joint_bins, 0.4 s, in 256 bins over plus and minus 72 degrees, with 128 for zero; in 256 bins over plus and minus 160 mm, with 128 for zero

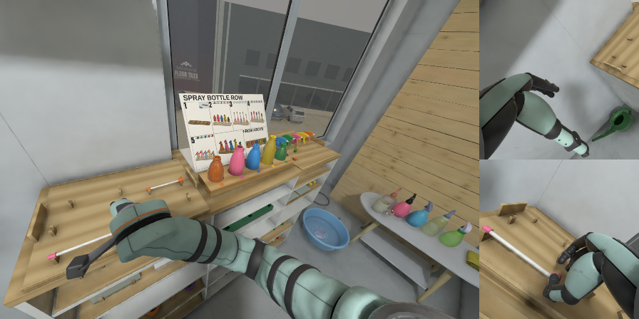R joints 61 14 -35 117 49 -122 97, 535 35 39, 23 23 -94, 96 9 26, 11, tips 14 23 90, 14 56 92, 5 36 62. L joints 34 112 34 104 149 -122 74, 411 374 335, 0 0 -100, -100 0 0, 81, tips 13 10 103, 18 -89 104, 3 -90 105. Torso joints 131. Base. Head -31 19. Camera 225 -47 416, 68 -49 -54, -50 -85 15

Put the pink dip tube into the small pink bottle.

126 130 123 124 121 141 124 23 128 128 127 128 126 128 128 129 128 128 128 128 128 128 128 128 255 128 128 128 128 128 128 128 128 128 128 128 128 128 128 128
